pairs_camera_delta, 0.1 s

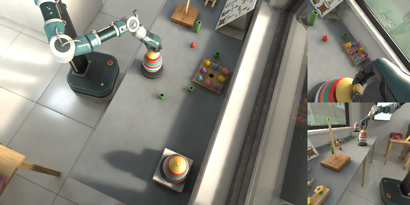R 0 -281 1248, 3 46 89, 100 3 -5, 12, tips 14 29 124, 23 56 125, 7 57 126, -10 43 56, -22 42 50. Base. Camera 2061, 4 -38 -93

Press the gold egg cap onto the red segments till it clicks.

position x=+0 y=+1 z=+2 grip=-12 thumb thumb_x=+1 thumb_y=+21 thumb_z=-7 index index_x=-2 index_y=-8 index_z=-3 middle middle_x=-1 middle_y=-11 middle_z=-5 ring ring_x=+0 ring_y=-1 ring_z=+0 little little_x=+0 little_y=+0 little_z=+1 | base forward=+0 left=+0 turn_left=+0.0
